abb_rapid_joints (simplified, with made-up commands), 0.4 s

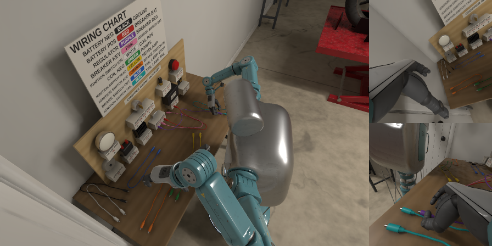R joints 105 91 -126 99 -48 80 107, 250 -399 820, -56 12 -82, 22 98 0, 11, tips 17 28 107, 17 65 108, 6 43 74. L joints 33 124 32 107 125 -92 32, 329 341 1283, 0 0 -100, -100 0 0, 96, tips 15 12 123, 21 -106 124, 4 -106 125. Torso joints 234. Base. Camera 171 576 1927, 20 -59 -78, -97 -25 -6
T_ROB_R: MoveAbsJ [105.3,90.5,-125.6,99.2,-47.5,80.2,106.9], v10, fine, tool0;
T_ROB_R: g_MoveTo 10.8;
T_ROB_R: Set_thumb [17.4,28.5,106.7];
T_ROB_R: Set_index [17.4,65.3,108.2];
T_ROB_R: Set_middle [6.5,43.4,74.0];
T_ROB_L: MoveAbsJ [33.3,123.5,31.9,107.5,125.0,-92.3,32.0], v10, fine, tool0;
T_ROB_L: g_MoveTo 96.0;
T_ROB_L: Set_thumb [15.1,12.0,123.1];
T_ROB_L: Set_index [21.2,-105.6,124.2];
T_ROB_L: Set_middle [4.1,-106.2,125.3];
Set_torso [233.8];
Set_base [0.0,0.0,0.0];

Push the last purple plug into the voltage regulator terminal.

T_ROB_R: MoveAbsJ [102.4,89.2,-127.4,97.9,-46.3,76.2,104.0], v60, fine, tool0;
T_ROB_R: g_MoveTo 11.0;
T_ROB_R: Set_thumb [17.1,28.6,106.7];
T_ROB_R: Set_index [17.4,65.0,108.6];
T_ROB_R: Set_middle [6.5,43.5,73.5];
